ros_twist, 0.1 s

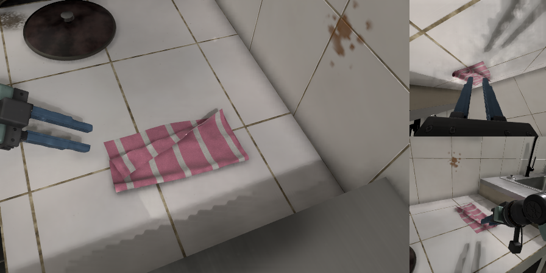R 468 -11 65, 76 -11 -64, 37 88 29, 22. Camera 487 -367 559, 28 49 -83, 92 -39 9

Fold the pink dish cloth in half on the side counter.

twist: {linear: {x: -0.047, y: -0.065, z: -0.020}, angular: {x: 0.57, y: -0.06, z: -0.42}}
gripper: {position: 0.022}
